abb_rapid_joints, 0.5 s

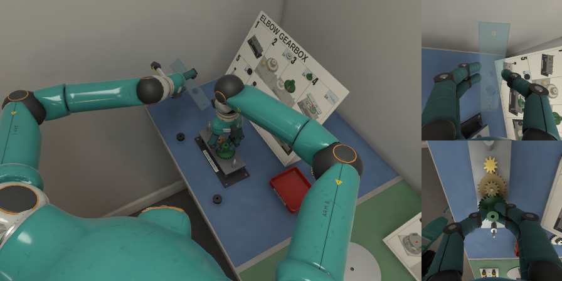R joints 94 29 -72 80 -95 88 -69, 497 11 96, 0 2 -100, 76 -65 -1, 11, tips 0 -15 146, 12 13 147, -12 14 147. L joints 72 59 -62 102 -152 58 33, 663 204 141, 82 -5 -58, 42 -63 65, 34, tips 0 25 145, 12 -26 146, -12 -26 146. Torso joints 463. Base. Camera -32 -160 895, 54 22 -81, 37 -93 -1
T_ROB_R: MoveAbsJ [93.9,28.6,-71.6,79.7,-95.4,88.2,-69.3], vmax, fine, tool0;
T_ROB_R: g_MoveTo 11.3;
T_ROB_R: Set_thumb [0.0,-15.1,145.7];
T_ROB_R: Set_index [11.5,12.8,147.0];
T_ROB_R: Set_middle [-11.5,13.7,147.2];
T_ROB_L: MoveAbsJ [71.9,59.3,-62.4,101.7,-152.3,58.1,33.1], vmax, fine, tool0;
T_ROB_L: g_MoveTo 34.1;
T_ROB_L: Set_thumb [0.0,25.4,144.8];
T_ROB_L: Set_index [11.5,-25.8,146.1];
T_ROB_L: Set_middle [-11.5,-25.8,146.2];
Set_torso [463.4];
Set_base [0.0,0.0,0.0];

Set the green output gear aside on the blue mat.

T_ROB_R: MoveAbsJ [95.3,29.2,-70.7,80.1,-94.2,89.5,-69.2], vmax, fine, tool0;
T_ROB_R: g_MoveTo 0.0;
T_ROB_R: Set_thumb [0.0,-2.8,140.7];
T_ROB_R: Set_index [11.5,2.0,143.0];
T_ROB_R: Set_middle [-11.5,4.4,143.4];
T_ROB_L: g_MoveTo 19.2;
T_ROB_L: Set_thumb [0.0,4.4,136.9];
T_ROB_L: Set_index [11.5,-9.4,141.1];
T_ROB_L: Set_middle [-11.5,-9.4,141.1];
